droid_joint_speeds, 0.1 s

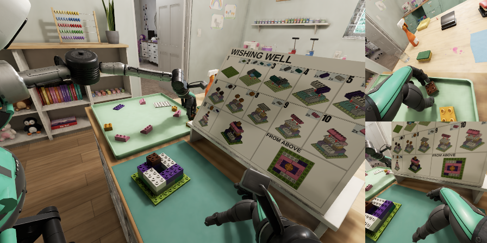R joints 91 107 -86 124 -52 32 -173, 462 -292 64, 0 70 -72, 100 0 0, 96, tips 15 -12 123, 21 106 124, 4 106 125, -13 107 122, -28 104 102. L joints 116 14 -110 52 73 -61 76, 777 109 36, 4 -9 -99, -90 -44 0, 38, tips 15 -20 124, 24 -74 126, 6 -73 125, -10 -40 66, -21 -39 60. Torso joints 111. Camera 222 -382 393, 63 62 -48, 72 -70 4

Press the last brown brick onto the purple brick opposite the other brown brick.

[0.00, 0.00, 0.00, 0.00, 0.00, 0.00, 0.00, 0.00, 0.000, 0.000, 0.000, 0.000, 0.000, 0.000, 0.000, 0.000, 0.000, 0.000, 0.000, 0.000, 0.000, 0.000, 0.000, -0.01, 0.02, -0.01, 0.05, -0.03, 0.01, 0.05, 0.60, 0.000, 0.000, 0.000, 0.000, 0.000, 0.000, 0.000, 0.000, 0.000, 0.000, 0.000, 0.000, 0.000, 0.000, 0.000, 0.000]
